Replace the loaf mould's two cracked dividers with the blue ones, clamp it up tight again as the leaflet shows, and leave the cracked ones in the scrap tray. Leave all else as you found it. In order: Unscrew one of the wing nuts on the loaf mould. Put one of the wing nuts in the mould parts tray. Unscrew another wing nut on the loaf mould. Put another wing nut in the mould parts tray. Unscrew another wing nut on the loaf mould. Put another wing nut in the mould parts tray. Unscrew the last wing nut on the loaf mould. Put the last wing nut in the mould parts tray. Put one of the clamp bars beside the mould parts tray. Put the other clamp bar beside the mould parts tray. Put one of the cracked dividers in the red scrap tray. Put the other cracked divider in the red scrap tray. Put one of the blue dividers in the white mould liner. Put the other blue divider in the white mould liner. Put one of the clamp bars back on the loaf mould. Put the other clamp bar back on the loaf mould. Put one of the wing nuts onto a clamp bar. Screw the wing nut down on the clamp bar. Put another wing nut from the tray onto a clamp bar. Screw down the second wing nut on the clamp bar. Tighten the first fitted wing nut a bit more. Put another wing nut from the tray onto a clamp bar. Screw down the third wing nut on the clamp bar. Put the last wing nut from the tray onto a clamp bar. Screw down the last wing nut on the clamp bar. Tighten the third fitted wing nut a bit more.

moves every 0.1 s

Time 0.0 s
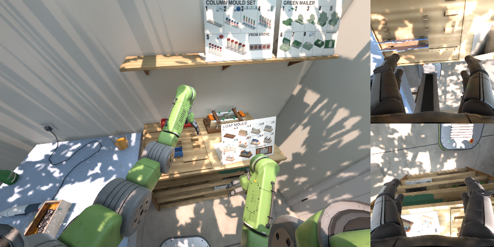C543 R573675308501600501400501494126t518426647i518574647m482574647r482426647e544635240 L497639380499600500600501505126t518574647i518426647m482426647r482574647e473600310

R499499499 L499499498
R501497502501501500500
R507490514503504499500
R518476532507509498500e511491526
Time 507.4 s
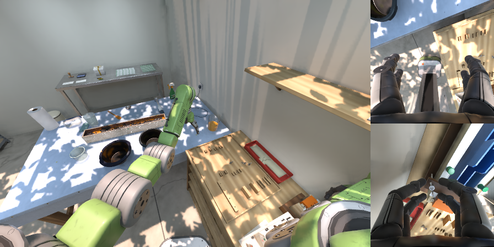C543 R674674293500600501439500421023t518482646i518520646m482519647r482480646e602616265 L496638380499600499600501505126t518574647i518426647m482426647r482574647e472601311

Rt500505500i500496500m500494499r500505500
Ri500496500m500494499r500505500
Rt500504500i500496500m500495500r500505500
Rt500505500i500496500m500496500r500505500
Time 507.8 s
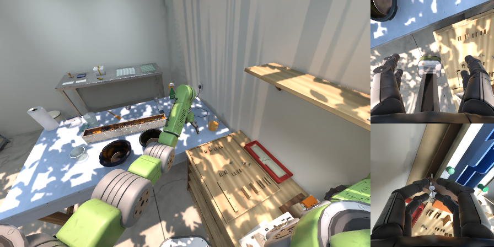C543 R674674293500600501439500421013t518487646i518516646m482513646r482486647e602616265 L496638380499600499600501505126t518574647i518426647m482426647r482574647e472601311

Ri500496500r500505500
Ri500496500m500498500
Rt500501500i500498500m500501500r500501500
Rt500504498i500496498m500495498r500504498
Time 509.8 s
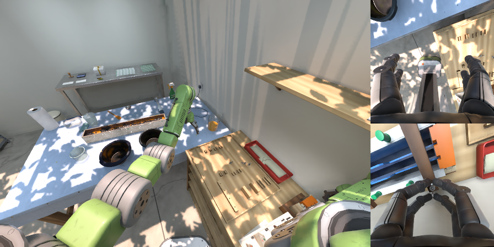C543 R674674292501600499499501600001t518491646i518508644m482509646r482493645e602622265 L496638380499600499600501505126t518574647i518426647m482426647r482574647e472601311

R498498498500556500500t500506498i500494498m500490496r500508497
R498499499501551500500t500507497i500492497m500489495r500509496
R498499499501540500500r500508497
R498498499500521500500t500505498i500495497m500491496r500506497
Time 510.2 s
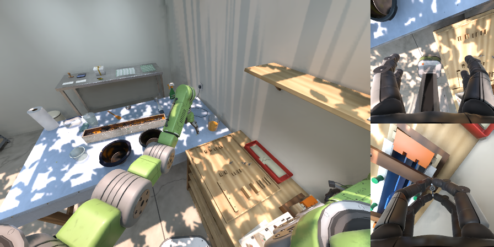C543 R674674292500600499560501580000t519492646i518507644m482509646r482494645e602623265 L496638380499600499600501505126t518574647i518426647m482426647r482574647e472601311

R498498499500507500500t500504498i500496498m500492497r500505498
Rt500503498m500493497r500504498
hold
Rt500502499i500498499m500495498r500502499
Rt500501500i500499500m500499500r500501500
Rt500499500i500501500m500501500r500499500
Rt500499500i500502500m500502500r500499500
Rt500498500i500502500m500502500r500498500
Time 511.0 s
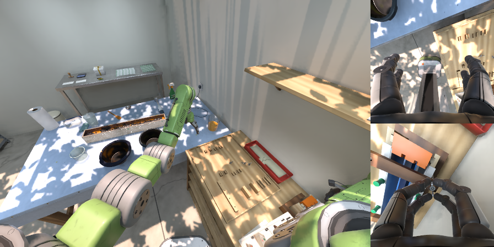C543 R674674292500600499561501579003t519491646i518509645m482511646r482492645e602623265 L496638380499600499600501505126t518574647i518426647m482426647r482574647e472601311

Rt500497500i500503500m500502500r500497500
Rt500492500i500508501m500507500r500491500
Rt500487500i500514501m500512500r500486501
Ri500512501m500511500r500487501
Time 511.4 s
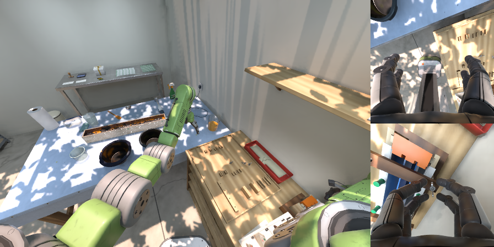C543 R674674292500600499561501579022t519480646i518519645m482519646r482482646e602623265 L496638380499600499600501505126t518574647i518426647m482426647r482574647e472601311

Ri500508501m500508500r500491501
Rt500497501
hold
R499499498500493500500
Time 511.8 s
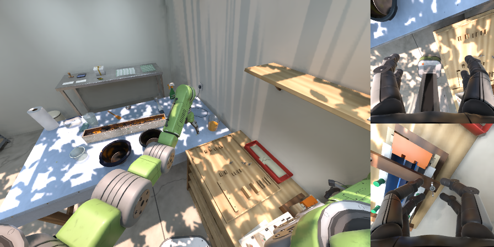C543 R674674292500600499561501580032t519476647i518524646m482524646r482476646e602623265 L496638380499600499600501505126t518574647i518426647m482426647r482574647e472601311

R499499498500477500500
R499499499500461500500
R499499499500450500500
R498499499500445500500
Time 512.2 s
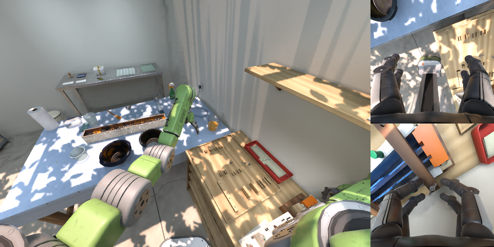C543 R674674292500600499506501600032t519476647i518524646m482524646r482476646e602622265 L496638380499600499600501505126t518574647i518426647m482426647r482574647e472601311

R498498499500443500500
R498499499500442500500
R499499499500442500500
R499499498500442500500
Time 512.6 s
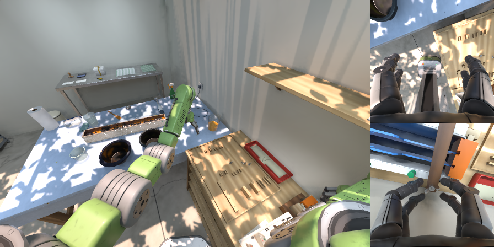C543 R674674292501600499430501572032t519476647i518524646m482524646r482476646e602621265 L496638380499600499600501505126t518574647i518426647m482426647r482574647e472601311

R499498499500443500500
R499498499500442500500
R498499499500442500500
R498499498500443500500
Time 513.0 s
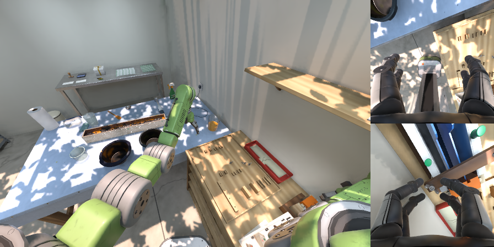C543 R674674292501600500400501496032t519476647i518524646m482524646r482476646e602619265 L496638380499600499600501505126t518574647i518426647m482426647r482574647e472601311

R499499499500443500500
R499498499501444500500
R498499499501449500500
R499499498500460500500
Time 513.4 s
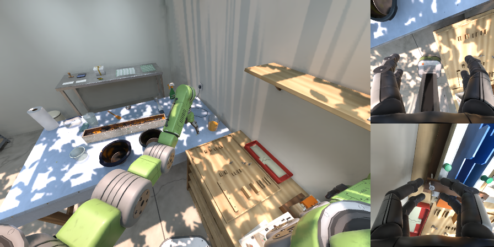C543 R674674293500600501430501428032t519476647i518524646m482524646r482476646e602617265 L496638380499600499600501505126t518574647i518426647m482426647r482574647e472601311

R499498499500479500500
R499498499
hold
hold
Rt500505499i500496500m500497500r500504500
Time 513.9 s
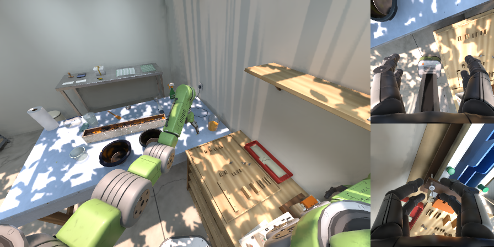C543 R674674293500600501439501421032t519476647i518524646m482524646r482476646e602617265 L496638380499600499600501505126t518574647i518426647m482426647r482574647e472601311

Rm500496500
Rt500505499i500496500r500504500
Rt500504500i500496500m500496500r500504500
Ri500496500m500496500r500504500
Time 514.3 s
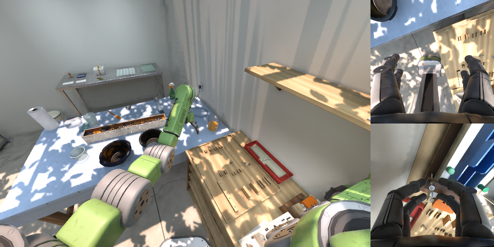C543 R674674293500600501439501421024t519481646i518520646m482521646r482480646e602617265 L496638380499600499600501505126t518574647i518426647m482426647r482574647e472601311

Rt500503500i500496500m500496500r500504500
Rt500504500i500496500m500496500r500504500
Ri500496500m500496500r500504500
Rt500504500i500496500m500496500r500504500
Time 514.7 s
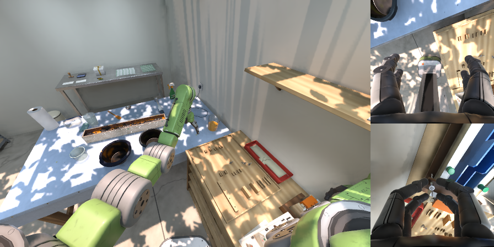C543 R674674293500600501439501421014t519486646i518515646m482516646r482485646e602617265 L496638380499600499600501505126t518574647i518426647m482426647r482574647e472601311

Rt500504500i500496500m500496500r500504500
Ri500496500m500496500r500504500
Rt500499500i500499500m500499500r500501500
Rt500503499i500494498m500494498r500506498
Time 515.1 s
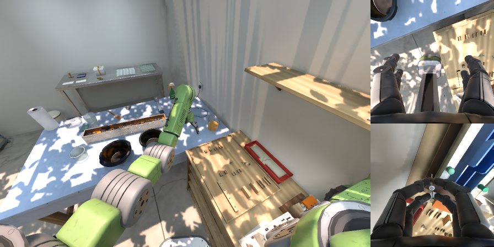C543 R674674293500600501439501421007t519488646i518511646m482512646r482489646e602617265 L496638380499600499600501505126t518574647i518426647m482426647r482574647e472601311

Rt500501500i500499500m500498500r500501500
Rt500503500i500496499m500496499r500504499
Rt500505498i500493497m500494497r500507497
Rt500507497i500489495m500490495r500511495
Ri500491496
R499498499500506499500
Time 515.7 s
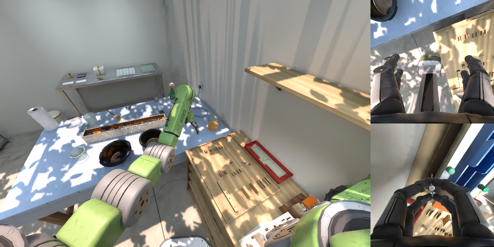C543 R674674293500600501439501421000t519491645i518506645m482508645r482493645e602617265 L496638380499600499600501505126t518574647i518426647m482426647r482574647e472601311

R499498499500523499500
R499498498500539500500t500506497r500508496
R499498498500550500500
R499498498500556500500
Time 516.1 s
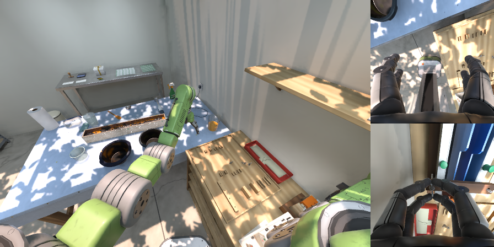C543 R674674292501600501409501459000t519491645i518506645m482508645r482493645e602618265 L496638380499600499600501505126t518574647i518426647m482426647r482574647e472601311

R499498498500558500500
R499498498500558500500
R499498498500558500500
R498498498500558500500
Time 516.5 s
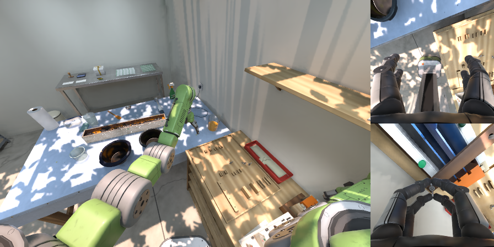C543 R674674292501600500408501540000t519491645i518506645m482508645r482494645e602620265 L496638380499600499600501505126t518574647i518426647m482426647r482574647e472601311

R498498498500558500500
R498498498500558500500
R498498498500558500500
R498498498500557500500
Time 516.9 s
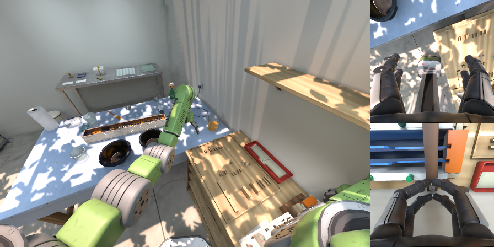C543 R674674292501600499468501595000t519491645i518506645m482508645r482494645e602622265 L496638380499600499600501505126t518574647i518426647m482426647r482574647e472601311

R498498498500558500500
R498499498500556500500
R498498498500551500500
R498498499500540500500r500507497
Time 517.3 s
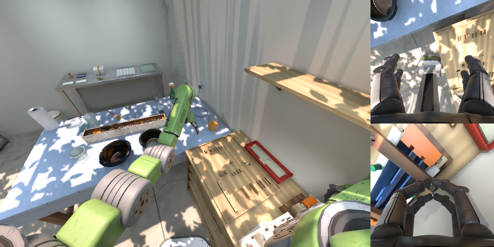C543 R674674292500600499545501589000t519491645i518506645m482509645r482494644e602623265 L496638380499600499600501505126t518574647i518426647m482426647r482574647e472601311

R498498499500521500500
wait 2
Ri500494497m500492497r500505498
Rt500502499i500497499m500497499r500502499
Rt500499500i500501500m500501500r500499500
Ri500501500m500501500
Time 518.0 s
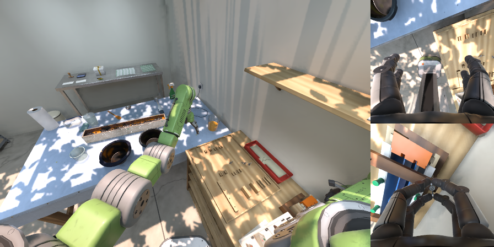C543 R674674292499600499561502579001t519490645i518507645m482510645r482493645e603623265 L496638380499600499600501505126t518574647i518426647m482426647r482574647e472601311

Rt500498500i500502500m500502500r500498500
Rt500498500i500502500m500502500r500498500
Rt500495500i500505500m500504500r500495500
Rt500489501i500513501m500511501r500488501
Rt500489501i500514501m500512501r500486501
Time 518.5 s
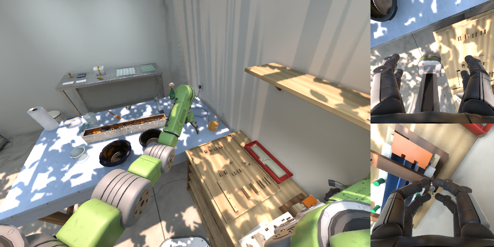C543 R674674292499600499561502579012t519484646i518513645m482514645r482488645e603623265 L496638380499600499600501505126t518574647i518426647m482426647r482574647e472601311

Rt500492501i500511501
Rt500496500i500506501r500493501
hold
Rm500501500
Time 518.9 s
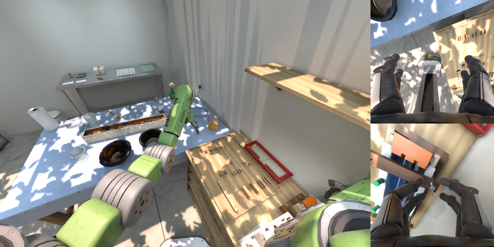C543 R674674292499600499561502579031t519476646i518523647m482524646r482476646e603623265 L496638380499600499600501505126t518574647i518426647m482426647r482574647e472601311

R498499498501486499500i500501500
R498499498501468500500
R499499499500454500500
R500498499500447500500
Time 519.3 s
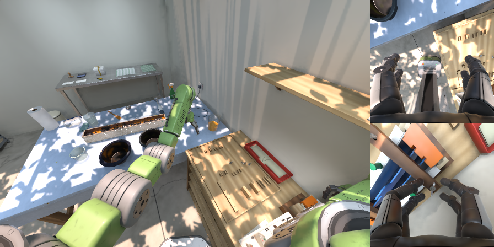C543 R674674292500600499526501597032t519476646i518524647m482524646r482476646e603622265 L496638380499600499600501505126t518574647i518426647m482426647r482574647e472601311

R498499499500444500500
R499498499500443500500
R499499499500442500500
R499498499500442499500
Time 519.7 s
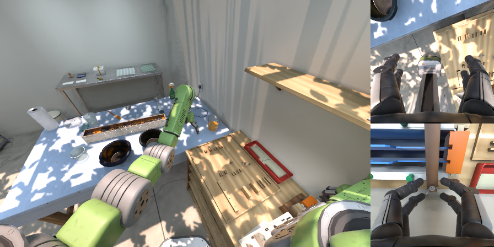C543 R674674292500600499447501584033t519476646i518524647m482524646r482476646e602621265 L496638380499600499600501505126t518574647i518426647m482426647r482574647e472601311

R498499498500443500500
R498499499500443500500
R499498499500442500500
R499499499500442500500
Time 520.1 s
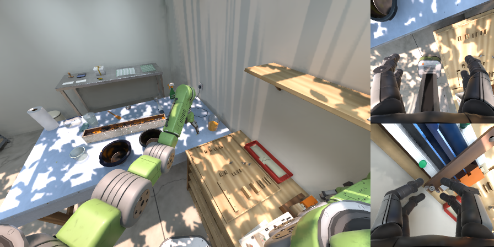C543 R674674292501600500401501517033t519476646i518524647m482524646r482476646e602620265 L496638380499600499600501505126t518574647i518426647m482426647r482574647e472601311

R499499498500443500500
R498499498501443500500
R498498499501446500500
R499499499500453500500
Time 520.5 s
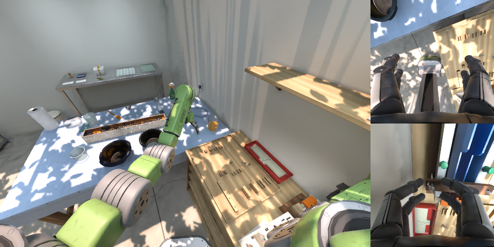C543 R674674293500600501420501440033t519476646i518524647m482524646r482476646e602618265 L496638380499600499600501505126t518574647i518426647m482426647r482574647e472601311

R499499499500470499500
R499498499500487500500
hold
hold
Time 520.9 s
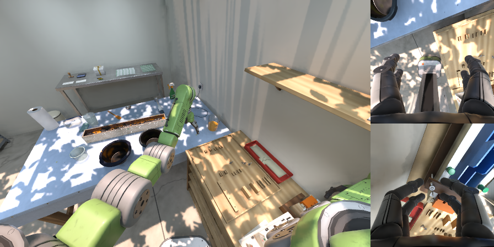C543 R674674293500600501439500421033t519476646i518524647m482524646r482476646e602617265 L496638380499600499600501505126t518574647i518426647m482426647r482574647e472601311

Rt500501500i500498500m500499500r500501500
Rt500504500i500495500m500496500r500505500
hold
Rt500504500i500495500m500496500r500505500
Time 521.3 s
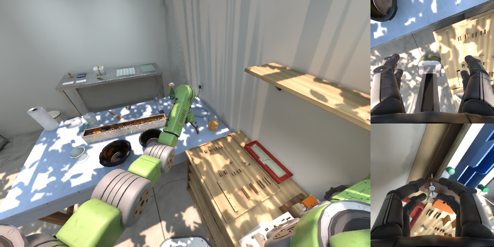C543 R674674293500600501439500421025t519479646i518520647m482521646r482480646e602617265 L496638380499600499600501505126t518574647i518426647m482426647r482574647e472601311

Rt500504500i500495500m500496500r500505500
Rt500504500i500495500m500496500r500505500
Rt500504500i500495500m500496500r500505500
Rt500504500i500495500m500496500r500505500
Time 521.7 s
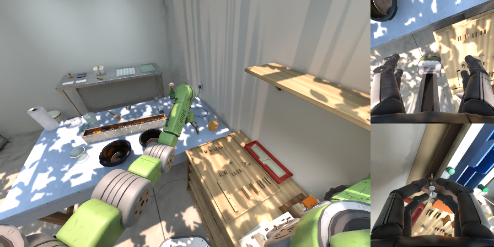C543 R674674293500600501439500421015t519484646i518515647m482517646r482485647e602617265 L496638380499600499600501505126t518574647i518426647m482426647r482574647e472601311

Rt500504500i500495500m500496500r500505500
Rt500504500i500496500m500496500r500504500
Rt500504500i500497500m500496500r500503500
Rt499500500m500499500r500501500
Rt500503499i500493498m500495498r500506498
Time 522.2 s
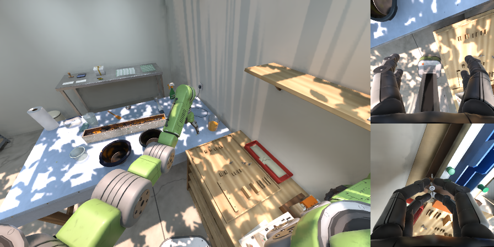C543 R674674293500600501439500421005t519489646i518510647m482512646r482490647e602617265 L496638380499600499600501505126t518574647i518426647m482426647r482574647e472601311

Rt500501500i500499500m500498500r500501500
R498499499500501499500t500503499i500496498m500496499r500504498
R498499499500514499500t500505498i500493497m500493498r500507497
R499499499500532500500t500508497i500489495m500489495r500511495
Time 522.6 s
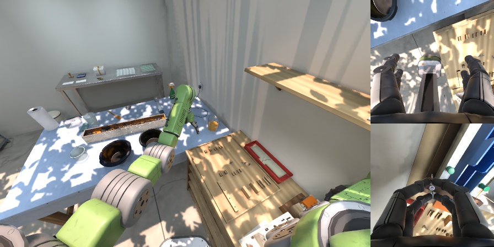C543 R674674293500600501433501425000t518490646i518506645m482509646r482493645e601617265 L496638380499600499600501505126t518574647i518426647m482426647r482574647e472601311

R499499498501546500500
R499499498500554500500i500492496r500508496
R499499498500557500500r500507497
R498499498500558500500i500493497
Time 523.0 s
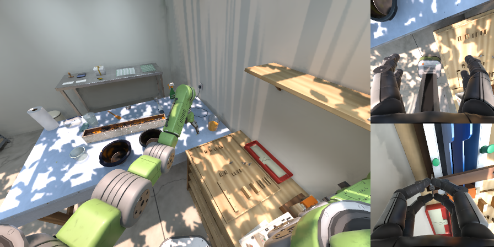C543 R674674292501600500401501489000t519490646i518505645m482509645r482495645e602619265 L496638380499600499600501505126t518574647i518426647m482426647r482574647e472601311

R498498498500558500500m500491496r500506498
R498499498500558500500t500507497i500494497
R498499498500557500500t500506497m500492496r500506497
R498499498500558500500i500495498m500493497r500505498
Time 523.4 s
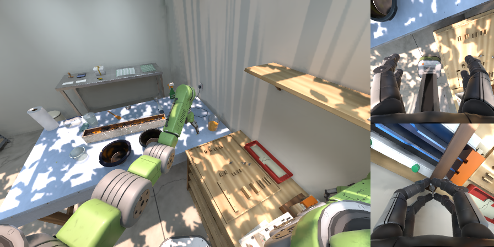C543 R674674292501600500425501566000t519490646i518505645m482509645r482494645e602621265 L496638380499600499600501505126t518574647i518426647m482426647r482574647e472601311

R498499498500558500500
R498499498500558500500t500507497i500493497m500490496r500506497
R498499498500557500500i500492496m500489495r500507497
R498498498500557500500
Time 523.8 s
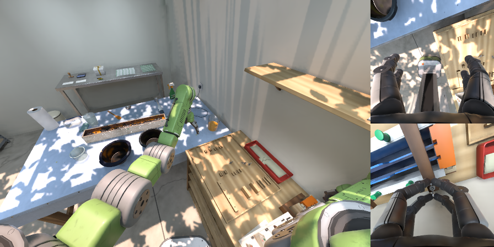C543 R674674292500600499498501600000t519491646i518506645m482509645r482495645e602622265 L496638380499600499600501505126t518574647i518426647m482426647r482574647e472601311

R498498498501554500500t500507497
R498499499501547500500
R498498499500531500500
R498498499500513500500
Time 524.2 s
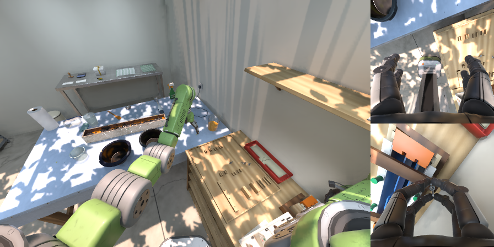C543 R674674292500600499559501581000t519491646i518505645m482509645r482495645e602623265 L496638380499600499600501505126t518574647i518426647m482426647r482574647e472601311

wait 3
Rt500506497i500493497m500491496r500505498
Rt500503499i500497499m500496499r500502499
Rt500499500i500501500m500501500r500499500
Rt500499500i500501500r500499500
Rt500498500i500502500m500502500r500498500
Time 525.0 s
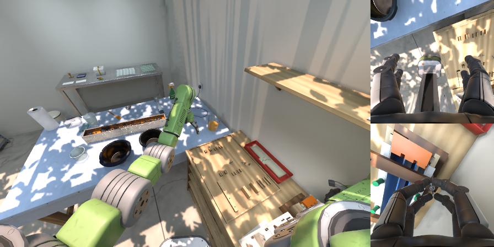C543 R674674292500600499561501579002t519489646i518507645m482511646r482493645e603623265 L496638380499600499600501505126t518574647i518426647m482426647r482574647e472601311

Rt500498500i500502500m500502500r500498500
Rt500496500i500505500m500504500r500495500
Rt500490500i500513501m500511500r500487501
R499499498t500489500i500515501m500512500r500485501
Rm500509501
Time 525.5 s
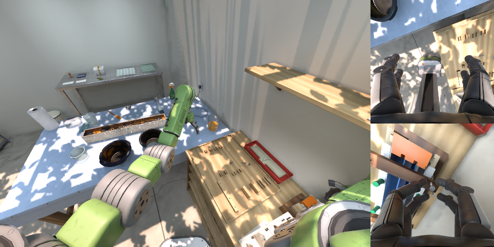C543 R674674292500600499561501579022t519480646i518517646m482520646r482483646e603623265 L496638380499600499600501505126t518574647i518426647m482426647r482574647e472601311

Rr500493501
Ri500503500
R498499499500499500500m500501500
R498499499500486500500t500499501r500499500
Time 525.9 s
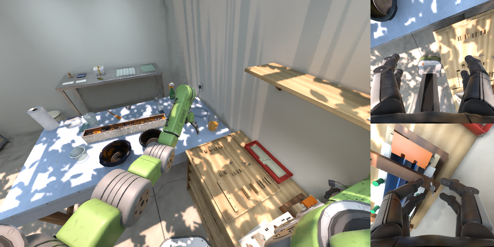C543 R674674292500600499561501579032t519476646i518524646m482524647r482476647e603623265 L496638380499600499600501505126t518574647i518426647m482426647r482574647e472601311

R498499499500469500500
R499498499500454500500
R499498499500446500500
R499498499500443500500
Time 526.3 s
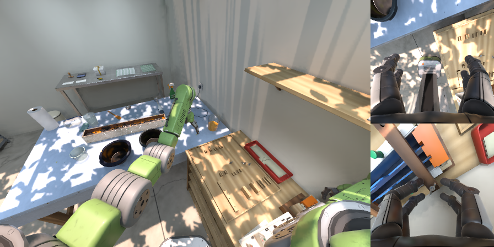C543 R674674292500600499506501600033t519475647i518524646m482524647r482476647e602622265 L496638380499600499600501505126t518574647i518426647m482426647r482574647e472601311

R499499498500443500500
R499499498500442500500
R499499499501442500500
R498499499501442500500
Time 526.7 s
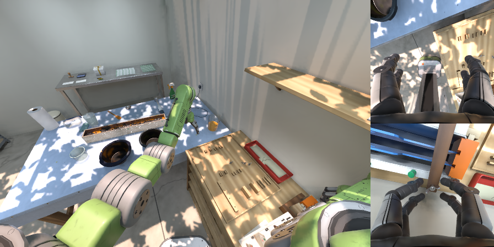C543 R674674292501600500430501572033t519475647i518524646m482524647r482476647e602621265 L496638380499600499600501505126t518574647i518426647m482426647r482574647e472601311

R498499498500442500500
R499498498500443499500
R499498499500443499500
R499499499500443500500
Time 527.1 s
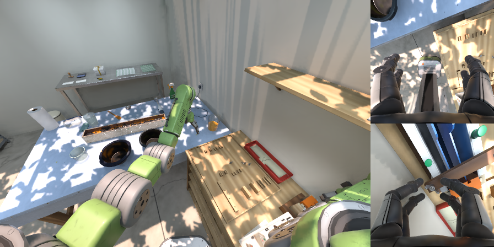C543 R674674292501600500400501496033t519475647i518524646m482524647r482476647e602620265 L496638380499600499600501505126t518574647i518426647m482426647r482574647e472601311

R499499499500443500500
R499498499500447500500
R498499499500453500500
R498499499500469500500e500493501
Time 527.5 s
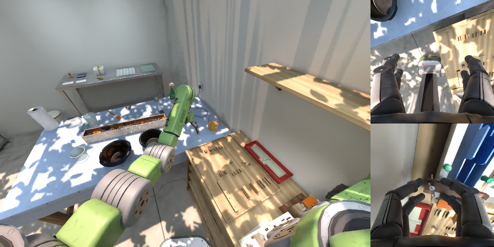C543 R674674293500600501430501428033t519475647i518524646m482524647r482476647e602618265 L496638380499600499600501505126t518574647i518426647m482426647r482574647e472601311

hold
hold
hold
Rt500503500i500499500m500499500r500502500
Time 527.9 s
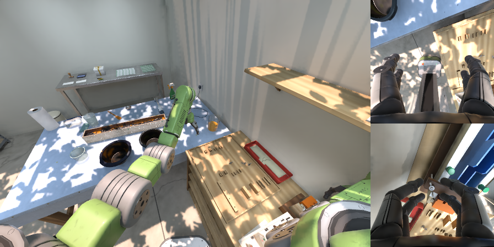C543 R674675293500600501439500421033t519475647i518524646m482524647r482476647e602617265 L496639380499600499600501505126t518574647i518426647m482426647r482574647e472602311

Rt500506500i500496500m500495500r500505500
Rr500505500
Rt500506500i500496500m500495500r500505500
Rt500506500i500496500m500495500r500505500
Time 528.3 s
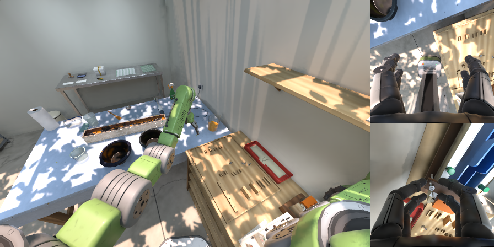C543 R674675293500600501438501421022t519483647i518520646m482519647r482481647e601617265 L496639380499600499600501505126t518574647i518426647m482426647r482574647e472602311

Rt500506500i500496500m500495500r500505500
Rt500506500i500496500m500495500r500505500
Rt500505500i500496500m500495500r500505500
Ri500496500m500495500r500505500
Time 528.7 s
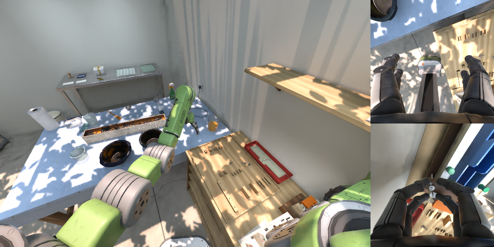C543 R674675293500600501438501421011t519489647i518516646m482514647r482487647e602617265 L496639380499600499600501505126t518574647i518426647m482426647r482574647e472602311

Rt500501499i500496500m500495500r500504500
Ri500496500
R499499498500509500500t500502499i500499500m500499499
R499498498500521500500t500506498i500496498m500495497r500506497
